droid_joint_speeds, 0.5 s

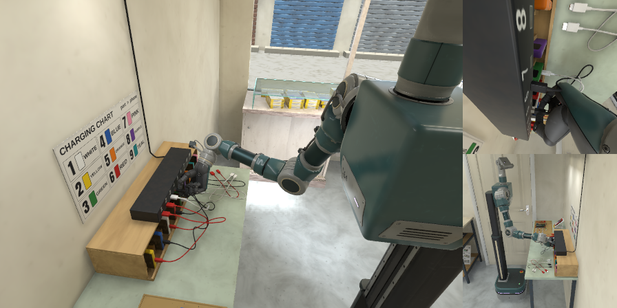R joints 11 20 21 78 64 -91 103, 533 -270 130, 53 85 -5, -11 0 -99, 0, tips 17 36 106, 19 54 109, 7 44 63, -10 42 56, -22 42 51. Torso joints 904. Base. Camera 285 386 731, 8 -84 -54, -99 -12 3

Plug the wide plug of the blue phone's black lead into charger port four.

[0.03, 0.00, -0.01, -0.03, -0.01, 0.01, 0.00, 1.00, 0.001, 0.007, -0.006, 0.001, -0.005, -0.005, 0.000, 0.002, 0.000, 0.000, 0.000, 0.000, 0.000, 0.000, 0.000, 0.000, 0.000, 0.000, 0.000]
